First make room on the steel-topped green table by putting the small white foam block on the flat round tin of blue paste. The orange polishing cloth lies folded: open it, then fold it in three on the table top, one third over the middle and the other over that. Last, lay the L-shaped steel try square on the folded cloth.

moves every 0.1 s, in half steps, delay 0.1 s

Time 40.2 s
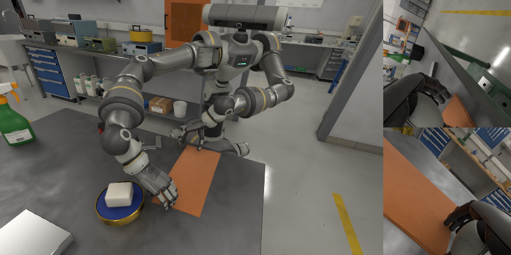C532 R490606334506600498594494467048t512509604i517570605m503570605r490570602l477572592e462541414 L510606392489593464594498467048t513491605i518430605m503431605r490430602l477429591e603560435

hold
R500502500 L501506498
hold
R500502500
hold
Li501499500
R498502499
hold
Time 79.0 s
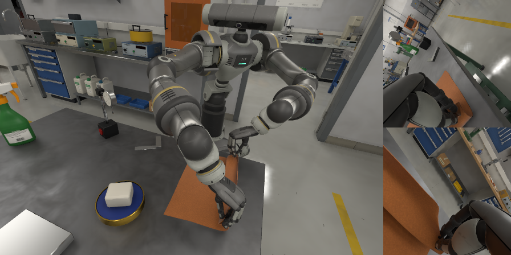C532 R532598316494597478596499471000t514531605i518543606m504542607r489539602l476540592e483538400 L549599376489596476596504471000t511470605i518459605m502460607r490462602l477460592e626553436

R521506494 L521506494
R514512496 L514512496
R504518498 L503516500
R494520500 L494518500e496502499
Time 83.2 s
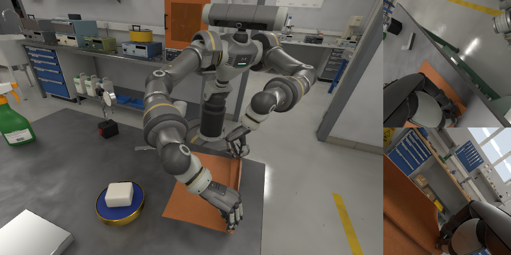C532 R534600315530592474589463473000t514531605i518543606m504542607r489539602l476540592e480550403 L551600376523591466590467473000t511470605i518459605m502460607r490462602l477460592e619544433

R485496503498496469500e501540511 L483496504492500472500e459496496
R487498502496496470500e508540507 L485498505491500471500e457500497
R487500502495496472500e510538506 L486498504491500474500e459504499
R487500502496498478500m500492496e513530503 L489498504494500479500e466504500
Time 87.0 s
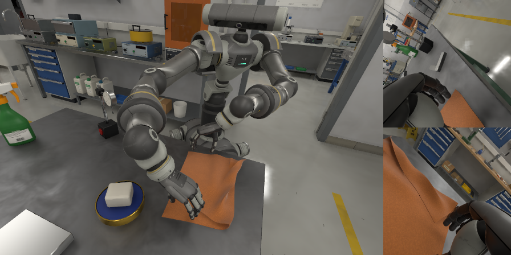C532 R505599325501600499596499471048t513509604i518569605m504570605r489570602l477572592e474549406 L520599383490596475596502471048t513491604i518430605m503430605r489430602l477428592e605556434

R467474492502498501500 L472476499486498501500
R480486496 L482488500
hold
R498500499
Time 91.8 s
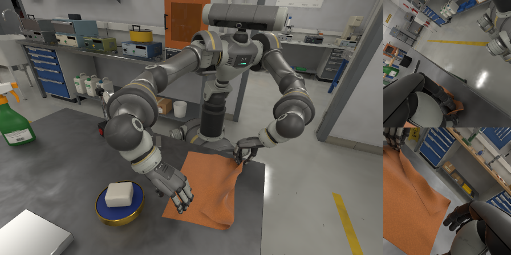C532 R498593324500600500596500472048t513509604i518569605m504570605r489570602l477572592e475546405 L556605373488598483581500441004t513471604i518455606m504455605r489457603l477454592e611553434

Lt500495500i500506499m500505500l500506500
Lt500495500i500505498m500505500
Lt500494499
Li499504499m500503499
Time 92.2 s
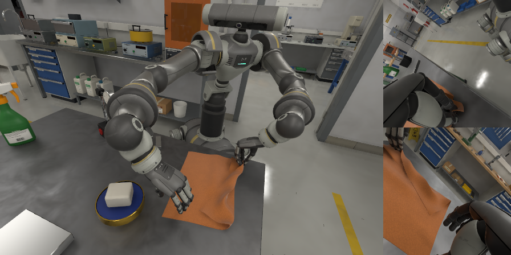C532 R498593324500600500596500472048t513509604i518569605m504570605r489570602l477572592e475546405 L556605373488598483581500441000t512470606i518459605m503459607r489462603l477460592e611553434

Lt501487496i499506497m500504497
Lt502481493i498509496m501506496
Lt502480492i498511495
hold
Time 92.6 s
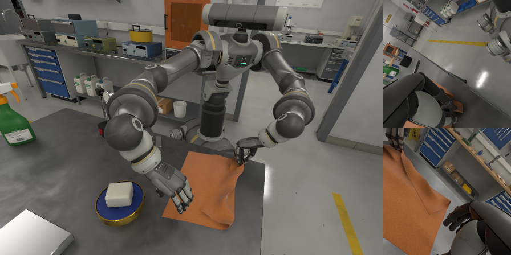C532 R498593324500600500596500472048t513509604i518569605m504570605r489570602l477572592e475546405 L556605373488598483581500441000t512469605i518459605m504459606r489462603l477460592e611553434

hold
Lt502481493
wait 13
L499496502
L493478502498496499500
L486458504495492496500
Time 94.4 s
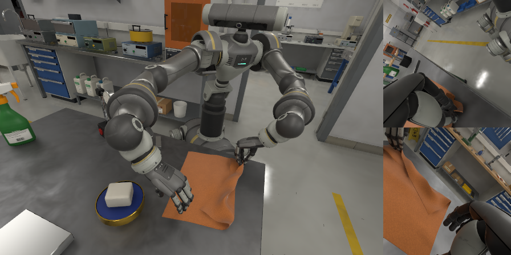C532 R498593324500600500596500472048t513509604i518569605m504570605r489570602l477572592e475546405 L556604373488598483581500441000t512469605i518460605m504459606r489462603l477460592e611553434

L478450507491486495500e534468498
L467452511491480495500e531466498
L457460513491476492500
L447472512491474489500
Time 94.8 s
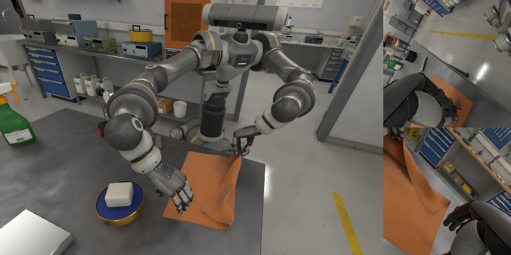C532 R498593324500600500596500472048t513509604i518569605m504570605r489570602l477572592e475546405 L551594374493597477587494450000t512469605i518460605m504459606r489462603l477460592e617547433

L441490513492474488500
L441510513493476486500
L451522511495482488500
L462526507495488490500
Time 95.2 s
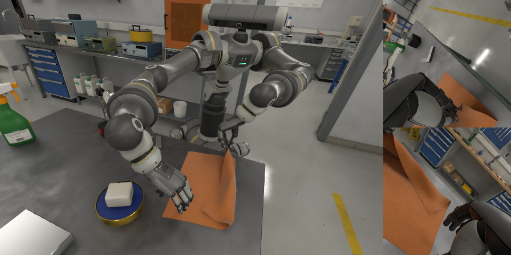C532 R498593324500600500596500472048t513509604i518569605m504570605r489570602l477572592e475546405 L539592377508595471593483469000t512469605i518459605m504459606r489462603l477460592e614542432

L480518504497494495500
hold
hold
hold
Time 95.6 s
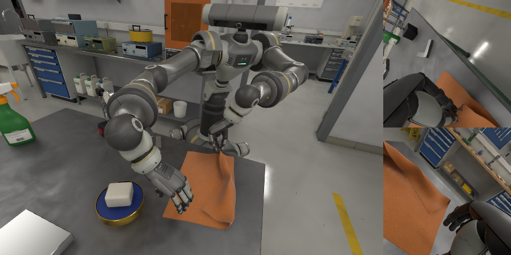C532 R498593324500600500596500472048t513509604i518569605m504570605r489570602l477572592e475546405 L534596378514594469594478474000t512468605i518459605m504459606r489462603l477460592e609542432

hold
L498502499500498500500
L490510502500496497500
L482520506500494494500e479516500
L480522504500494494500e477524502
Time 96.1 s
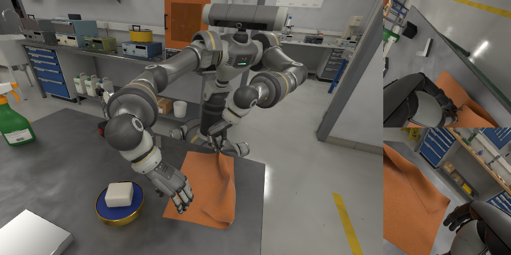C532 R498593324500600500596500472048t513509604i518569605m504570605r489570602l477572592e475546405 L533597378516594469594476476000t512468605i518459605m504459606r489462603l477460592e608542432

L485522503500494497500e482522503
L487522502498494499500e487520502
L489520504498496499500e490518502
L494512500500498500500
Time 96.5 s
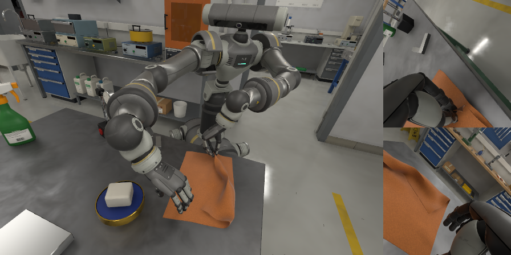C532 R498593324500600500596500472048t513509604i518569605m504570605r489570602l477572592e475546405 L530602379519593470595474481000t512468605i518459605m504459606r489462603l477460592e604547433

L498504499
hold
hold
R519504503500506500500t500502500i500498500m500498500r500498500 L497502500502498504500
R542508507500514500500t500506500i500495500m500495500r500495500l500496500 L494502500503498505500t501489496i500504498m499501498r499494500l499496500
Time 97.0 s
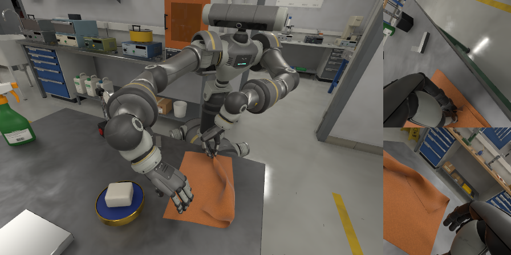C532 R498593324500600500596500472048t513509604i518569605m504570605r489570602l477572592e475546405 L529603379519593470595474481000t512468605i518459605m504459606r489462603l477460592e603549433

R553508509498516499500t500509500i500491500m500492500r500492500l500492500e473498516 L492502501505498507500t501503499i500488502m499489500r499486501l498486501
R555508510498518499500t500511500i500490500m500490500r500490500l500490500 L490502502505498507500t500512499i500482500m499483499r500479500l500478500
R555508510500518500500t500501500i500498500m500498500r500494500 L490502502503498508500t501515499i499482500r500486500
R556510512500518500500t500505499i500497499m500499499r500494500l500494500 L489502501505498510500t500512500m500489499r501492499l501491499
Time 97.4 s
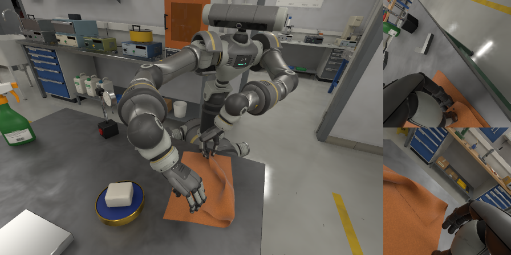C532 R509594326501600499592499461032t513517605i518561605m504562605r489562602l477565592e470546408 L528604379515595473596479482008t513470604i518450606m503450606r488449603l475448593e603550433

R552512510498518499500t500499500i500498500m500498500r500499500l500501500 L490504499506498511500i500495500r501495499l501496499
R546514508498516499500t500504500i500496500m500495500r500497500l500499500 L489504501506498511500
R536516505500512500500i500497500l500498500 L489504501505498510500
R529520504500508500500t500502500i500499500m499500500 L489502501505498510500
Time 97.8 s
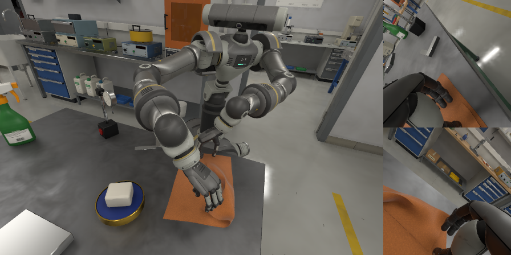C532 R520597328501600499586499449027t513519604i518558605m504559605r489558602l477561592e469547409 L525605380508597478598488483030t513482604i518439606m503439605r490440602l477438592e602553433

R516520503t500507498i499496499m500499499 L489504501505498510500
R509520502500502500500t500502500i500499500m500498500 L492506501505498507500
R503520500t500504499i500499500m500498500 L496504499503500505500
R500520500t501507499i500497500m500498500 L497502500502500504500
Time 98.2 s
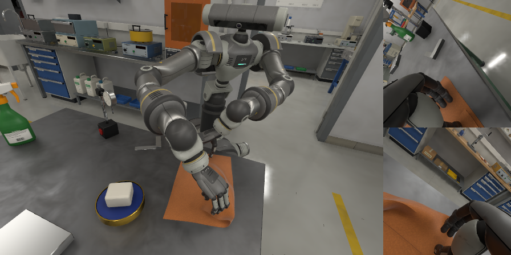C532 R525601328500600499584499446019t513525603i517555605m503557605r489556602l477558592e469548409 L522605380502598481599495484031t513483604i518439606m503439605r490439602l477437591e601556434

R500518500t500498500i500501500m500501500
R500516500t500503500i500498500m500499500 L500502500502500501500
R500510500t499495501i500502500m500500501
hold
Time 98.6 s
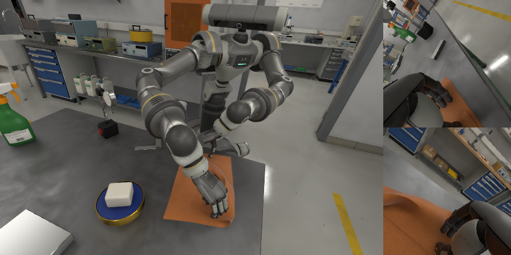C532 R525605328500600499584499446017t513526603i518554605m503556605r489556602l477558592e470550408 L522606380500598483599497484031t513483604i518439606m503439605r490439602l477437591e601557434

hold
hold
hold
R500502500497500495500 L500504500500500503500
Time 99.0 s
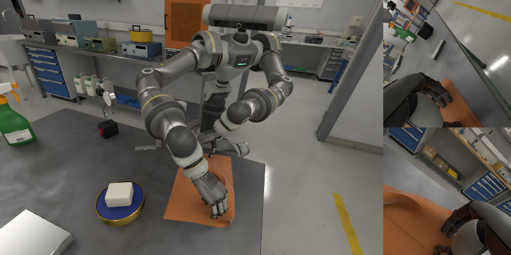C532 R525606328500600499584499446020t513523604i518556605m503556606r489556602l477558592e470550408 L522606380500599483599497484031t513483604i518439606m503439605r490439602l477437591e601557434

R500504500495500490500 L500506500500498506500
R499504502497500492500
hold
Lt500499500
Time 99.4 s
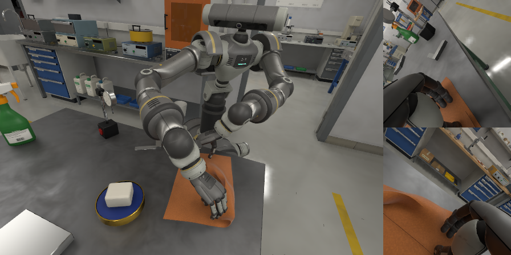C532 R525606328506600496584493446020t512523604i518556605m503556606r489556602l477558592e469551410 L522606380497599483599500485031t512483604i518440605m503439605r490439602l477437591e602558435

hold
Rt500500501
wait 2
R498502496500496500500t501499500
R497502492500490500500 Lt501499501
R495502485499482502500
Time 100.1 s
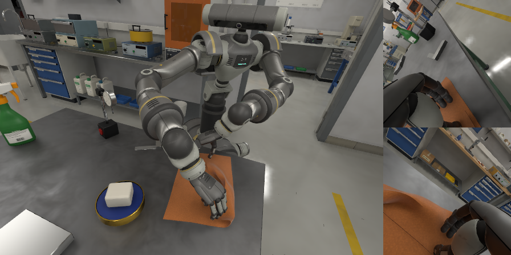C532 R524606328506600497585493448020t513524605i518556605m503556606r489556602l477558592e469551409 L522606380497599483599500485030t512482604i518440605m503439605r490439602l477437591e602558435

R494502482500476500500
R494502482500478500500t499499500 Li499499499
R498502487500484500500t498499500
R498502493500490500500
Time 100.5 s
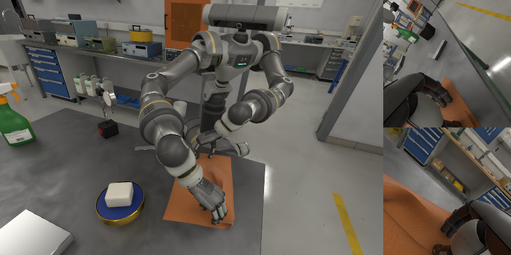C532 R523606325506600497592494462020t515523605i518556605m503556606r489556602l477558592e475553406 L522606380498598483599500485030t512482605i517439605m503439605r490439602l477437591e602558435

Rt497499500 Lt501500499i500500501
hold
Rt497499500
Li501501500
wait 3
R500502497500498500500t498499500 Lt502500500
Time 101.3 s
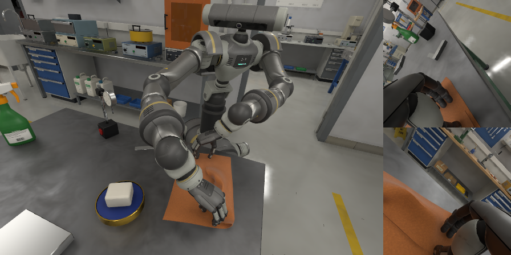C532 R523606324506600498593494464020t513523604i518556605m503556606r489556602l477558592e477554405 L522606380497598483599500485030t512482604i518440605m503439605r490439602l477437591e602558435

R500502494500494500500
R499502489500488500500
R500502484500482500500 Lt501500501
R500502484500480500500
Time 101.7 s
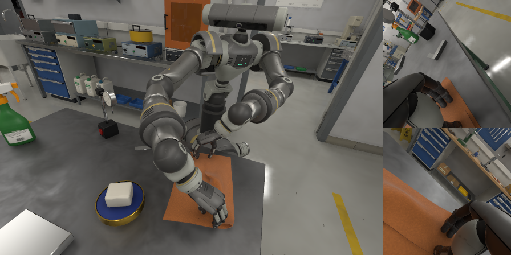C532 R523606323506600498595494471020t512523604i518556605m503556606r489556602l477558592e480554403 L522606380497598483599500485030t513482604i518440605m503439605r490439602l477437591e602558435

R500502487500480500500 Li500499500
R499502489500486500500
R501502493500492500500t498500500 Lt501500500
R501502496
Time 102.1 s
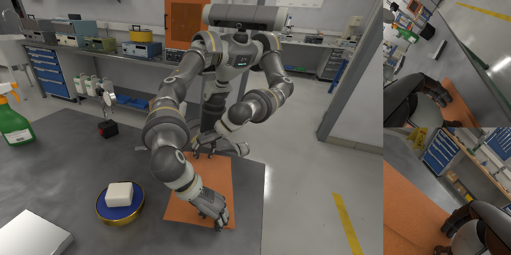C532 R523606320506600499598494483021t512523604i518556605m503556606r489556602l477558592e492554398 L522606380497598483599500485030t513482605i518439605m503439605r490439602l477437591e602558435

R500502497500498500500
hold
hold
R497482500t499500501 L498482499
